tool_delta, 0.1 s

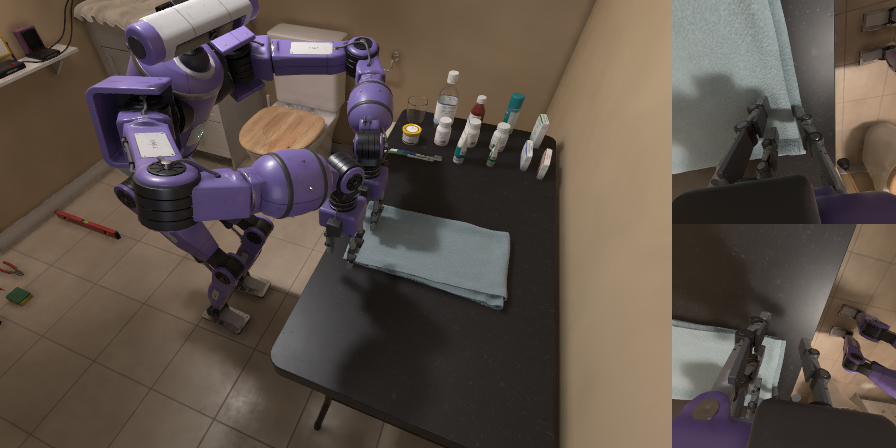R 15 738 615, 0 100 0, -92 0 38, 50. L 96 798 794, 6 100 -2, -92 6 38, 32. Camera 833, 0 72 69, 100 0 0

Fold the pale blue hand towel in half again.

R500500500500500500500 L499496501500500500491
